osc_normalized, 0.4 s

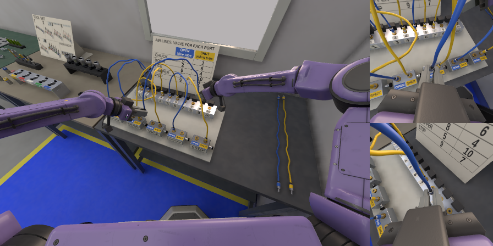R 664 -96 999, 53 44 -72, 64 -77 0, 11. L 538 174 1020, 44 -54 -72, -77 -64 0, 11. Base. Camera 124 -2 1487, 60 -2 -80, -3 -100 0

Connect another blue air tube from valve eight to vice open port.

[0.093, 0.078, -0.191, 0.000, 0.000, 0.000, 0.99, 0.050, -0.059, -0.261, -0.005, -0.012, 0.013, 0.99, 0.000, 0.000, 0.000]
